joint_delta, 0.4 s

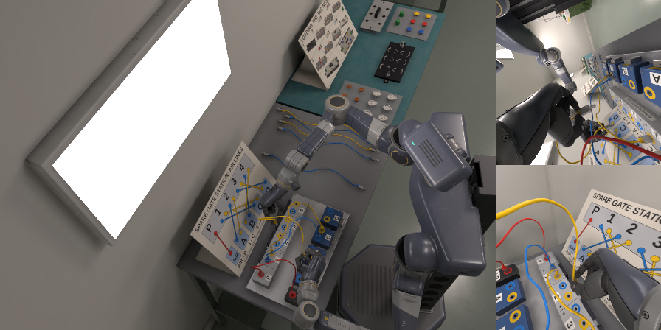R joints 31 88 -84 91 81 -51 56, 529 38 152, -17 49 -86, 95 31 -1, 0, tips 15 36 124, 16 57 126, 6 44 66, -10 42 59, -22 40 53. L joints 79 63 -77 99 -39 80 34, 418 165 187, 57 -76 -31, 77 63 -12, 0, tips 17 -36 106, 19 -55 107, 7 -45 63, -11 -43 56, -22 -42 51. Torso joints 543. Base. Camera 369 759 1633, 16 -53 -83, -98 -14 -11

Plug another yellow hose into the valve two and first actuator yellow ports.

R505454464520450539556501t501507498i501493498m500500500r500500500l501500500 L519431462460460535396501t502488494i502511494m500499500r500500500l500500500 T498 B500500500
